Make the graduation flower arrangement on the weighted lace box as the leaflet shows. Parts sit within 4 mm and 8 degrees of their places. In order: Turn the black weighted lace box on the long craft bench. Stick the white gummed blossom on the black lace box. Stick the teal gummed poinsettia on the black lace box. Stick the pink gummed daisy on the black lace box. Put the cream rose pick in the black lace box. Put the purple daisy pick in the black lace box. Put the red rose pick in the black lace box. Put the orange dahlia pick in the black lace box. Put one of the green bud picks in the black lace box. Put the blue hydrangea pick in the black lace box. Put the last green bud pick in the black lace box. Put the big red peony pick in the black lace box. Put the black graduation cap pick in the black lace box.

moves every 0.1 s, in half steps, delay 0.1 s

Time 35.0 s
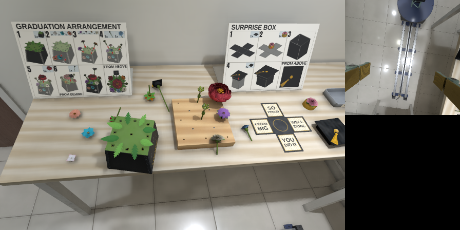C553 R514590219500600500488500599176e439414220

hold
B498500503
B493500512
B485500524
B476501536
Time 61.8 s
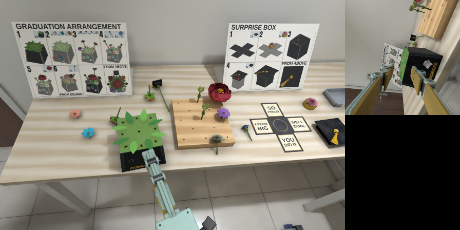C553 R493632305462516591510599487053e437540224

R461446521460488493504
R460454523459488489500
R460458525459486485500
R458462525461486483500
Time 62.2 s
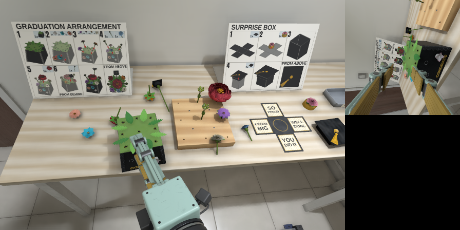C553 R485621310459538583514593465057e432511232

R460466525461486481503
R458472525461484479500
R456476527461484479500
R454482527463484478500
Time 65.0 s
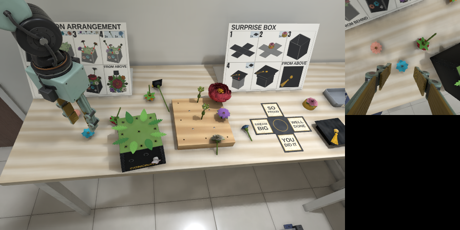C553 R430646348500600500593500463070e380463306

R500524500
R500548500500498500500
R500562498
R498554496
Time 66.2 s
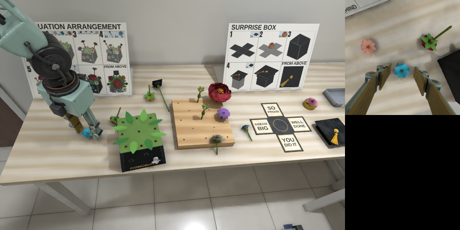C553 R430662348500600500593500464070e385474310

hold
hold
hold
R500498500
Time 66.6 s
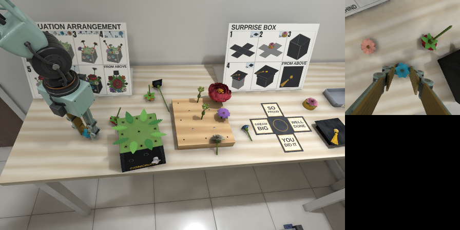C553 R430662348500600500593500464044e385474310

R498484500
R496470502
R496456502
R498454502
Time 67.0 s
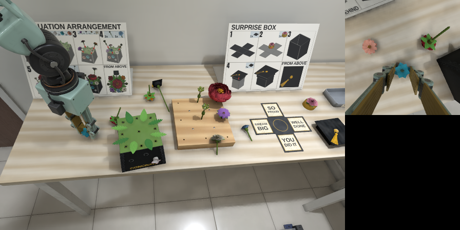C553 R429659348500600500593500464044e384472309

R500460500
R500470498
R500484498
R500496500
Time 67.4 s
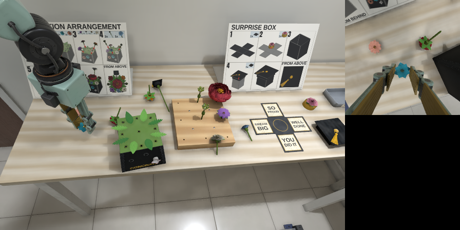C553 R429650348501600500593500464044e381466307

hold
hold
R509478493502496504500
R519454485505492508500
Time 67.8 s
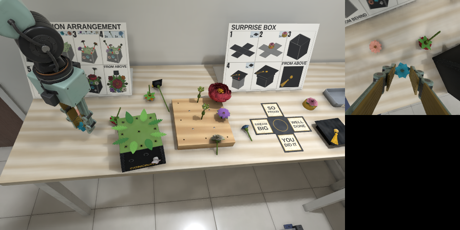C553 R429650348500600500593500464044e381465307

R532428472511490515500
R541418463515488521500
R555418453520486525500
R568424448526486526500
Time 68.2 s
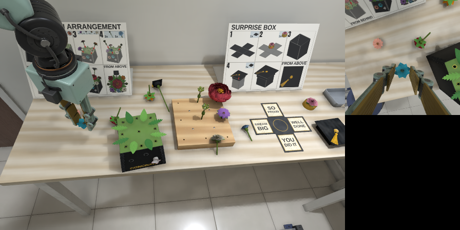C553 R434638343493600505595509471044e384459297

R572440447531488524500
R572454447535488522500
R568470448537490518500
R566480448539490515500
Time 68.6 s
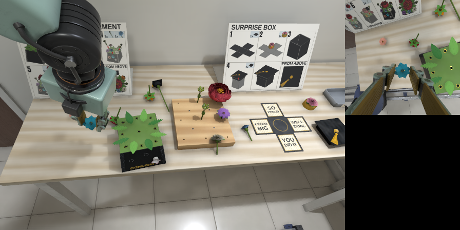C553 R448624332477595522595527483044e395459278

R564486448541492511500
R561494450542492509500
R559502454542494505500
R555510457542494503500
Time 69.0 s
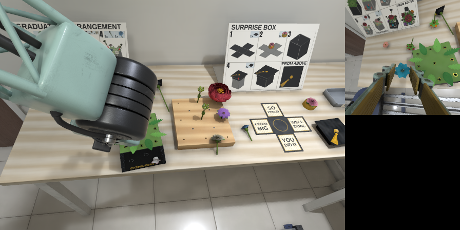C553 R461621322467584543593537499044e408467260

R551516459542496501500
R551518461542496499500
R550522463542498497500
R548524467543498493500
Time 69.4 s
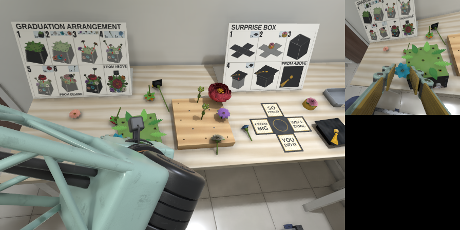C553 R471623314464570562592536513044e419481246

R544526469543500491500
R540528473543500489500
R538530476541502489500
R535534482541502487500
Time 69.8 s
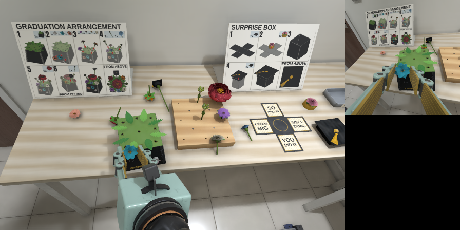C553 R480628308466552578594525525044e428499234

R531538488539502485500
R529540492539504485500
R526542494539506483500
R524542494537506482500
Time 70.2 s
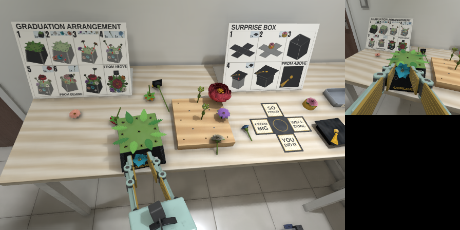C553 R487635305469534589595508530044e434518226

R520540497535506482500
R516538501531506482500
R512532501525506486500
R506524498519506491500
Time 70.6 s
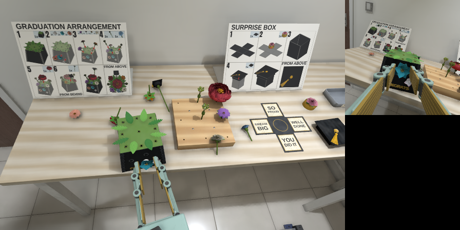C553 R491642305474516595595489528044e437539222

R504512500
R500506500504502498500
R500500500
hold
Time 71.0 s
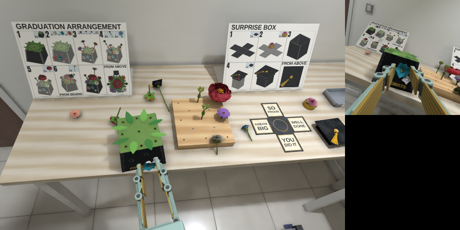C553 R492645305477509597595483524044e437546221

R500500500498500500500
hold
R498500506
R491502517
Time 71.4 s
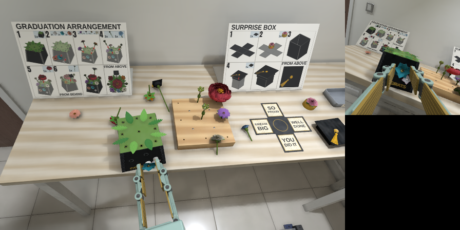C553 R492645305477510597595483525044e437546221

R488502527
R490502527
R493500520
R495500516
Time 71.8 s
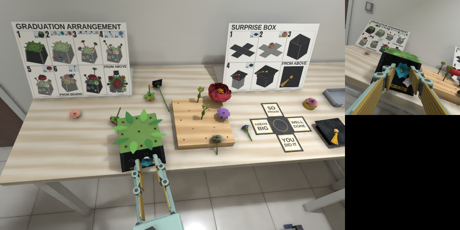C553 R490646309477510597595483525044e437545224

R495502512
R497502508
R498502506
hold
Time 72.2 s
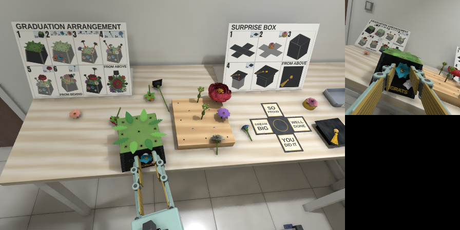C553 R489646312477510597595483525044e437544226

R498502502
hold
R500502502
hold
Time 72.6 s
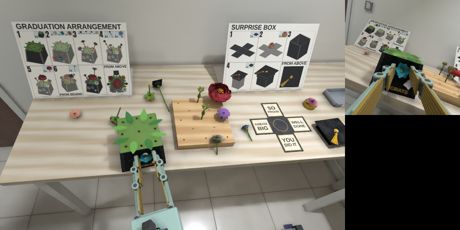C553 R489646312477510597595483525044e437544226

hold
hold
hold
hold
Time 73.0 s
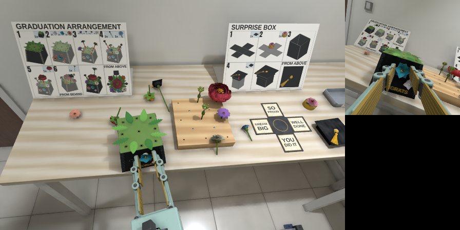C553 R489646312477510597595483525044e437545226

R500500502
hold
R500498502
hold
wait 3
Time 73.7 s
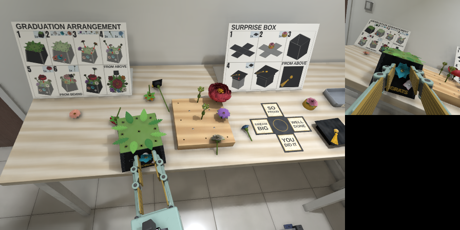C553 R489646312477510597595483525044e437544226

R500500502
R500500504
hold
hold
hold
hold
R500500504
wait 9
R498500506
hold
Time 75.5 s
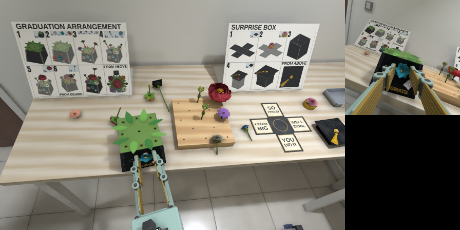C553 R489646312477510597595483525044e437544226

hold
hold
hold
hold
hold
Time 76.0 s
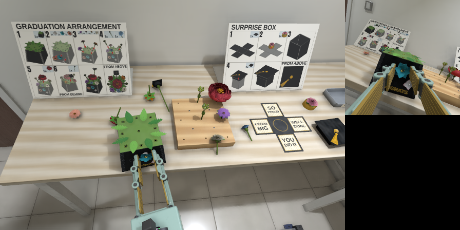C553 R489646312477510597595483525044e437544227

hold
hold
hold
R500500504
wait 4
R500500504500500500514
R500500504500500500512
hold
hold
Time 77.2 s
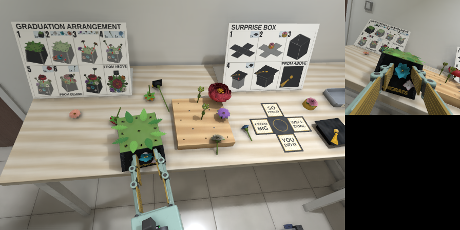C553 R489646313477510597595483525056e437544227

hold
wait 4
R500500498
hold
hold
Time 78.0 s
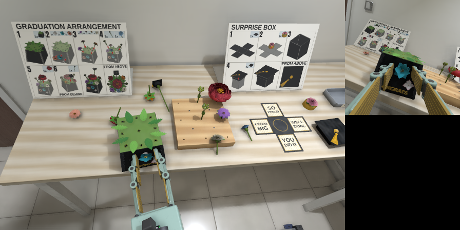C553 R489646313477510597595483525056e437544227

hold
R506498476
R509492454500500500504
R503470450502500502500
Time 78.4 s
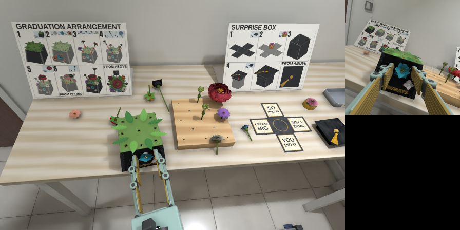C553 R489646312477510597595483525056e437544226

R488446469500498504503
R468424498495496508500
R455412517489492509500
R448424533477488511500
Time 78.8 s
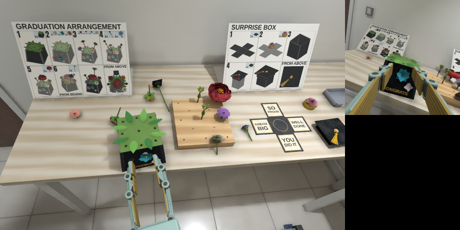C553 R487637304477510597596486524060e436534221

R450442535467484510500
R452458535463482508500
R454468535460482505503
R456474535460484503500
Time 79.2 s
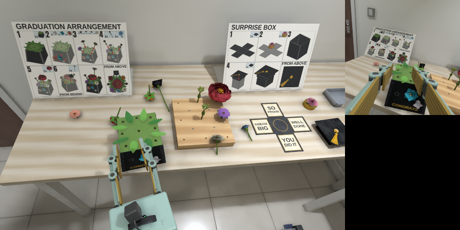C553 R477624311470525592595498532059e431509229

R456476535458484501500
R455478537458484497500
R457480537458486495500
R453482537458488493500
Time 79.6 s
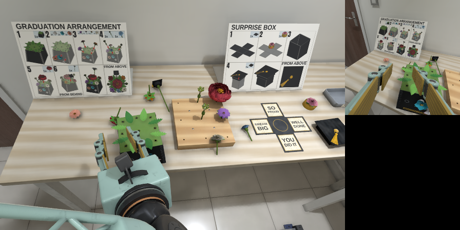C553 R468620318461548579591509539062e424490240

R453484537458488491500
R451488541459490489500
R451492545459490487503
R445496549459490483500
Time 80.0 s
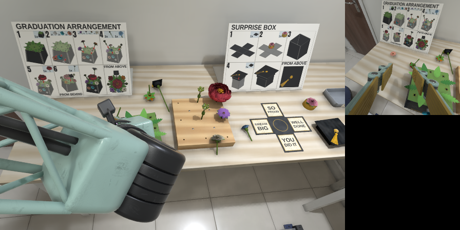C553 R459617325460569561589515542062e413474254

R445496549461490481504
R443498548463490478500
R445500551464490476500
R440504554466490474500
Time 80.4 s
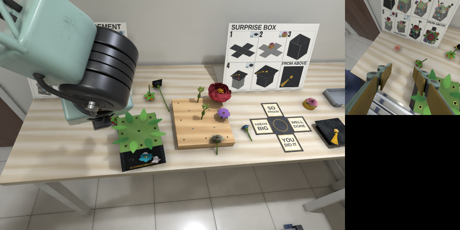C553 R448616335466586539589516543066e400461270

R438510558468490472503
R434520562472490470500
R430528566474488468500
R428538565478488467500
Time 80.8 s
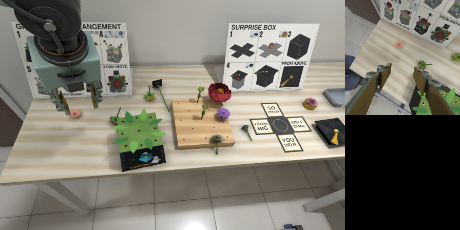C553 R436619346481597518588509546069e383451288

R425544567484486469500
R428558563489486477500
R434572562491486485500
R444584554492490493500
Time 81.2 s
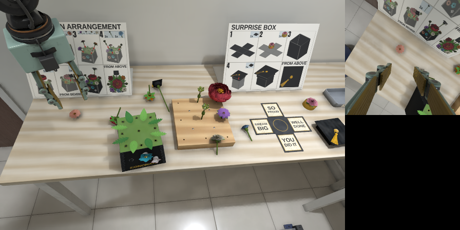C553 R421628360499600505584498554069e369450306

R453580545496492500500
R470564528498494504500
R483544517
R492522505
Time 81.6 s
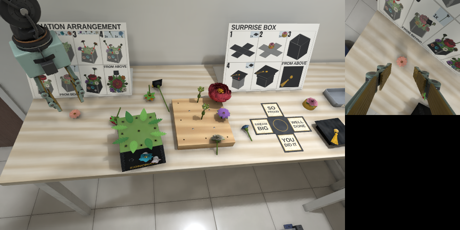C553 R412644369501600500581499559069e366462319

hold
hold
hold
R498522500
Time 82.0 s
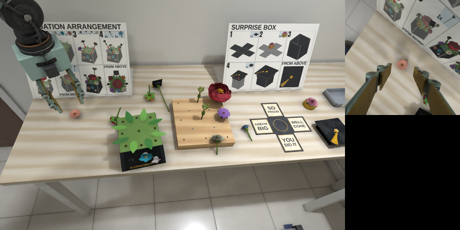C553 R411646370500600501580499559069e366464321

R498544500
R498556500
R500552500500498500500
R500544500
